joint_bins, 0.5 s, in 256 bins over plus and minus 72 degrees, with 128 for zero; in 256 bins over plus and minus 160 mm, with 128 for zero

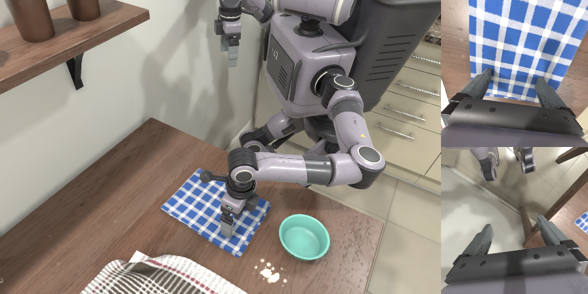R joints 128 5 -87 83 -53 100 -98, 340 17 978, 0 0 -100, 0 100 0, 94. L joints 90 75 -82 85 -91 98 -35, 430 504 775, 0 0 -100, -70 -71 0, 94. Torso joints 160. Camera 588 935 1486, -17 -69 -70, -97 22 2

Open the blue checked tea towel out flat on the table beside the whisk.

128 128 128 128 128 128 128 255 131 127 130 125 128 133 135 228 128
